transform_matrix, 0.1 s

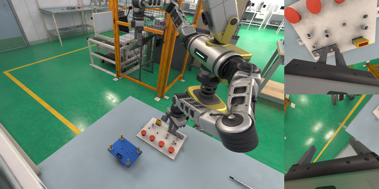R 377 -317 359, 0 0 -100, 0 100 0, 110. L 265 172 32, 0 0 -100, 16 -99 0, 24. Base. Camera 565 616 647, -20 -76 -61, -98 21 6
right matrix: -1.000 0.001 0.000 0.377 0.001 1.000 0.000 -0.317 0.000 0.000 -1.000 0.359; gripper: 0.110
left matrix: 0.986 0.164 -0.004 0.265 0.164 -0.986 -0.003 0.172 -0.004 0.002 -1.000 0.032; gripper: 0.024
base: 0.000 0.000 0.000

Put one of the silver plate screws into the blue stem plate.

right matrix: -1.000 0.001 0.000 0.377 0.001 1.000 0.000 -0.318 0.000 0.000 -1.000 0.359
left matrix: 0.986 0.164 -0.003 0.265 0.164 -0.986 -0.003 0.172 -0.003 0.002 -1.000 0.031; gripper: 0.000
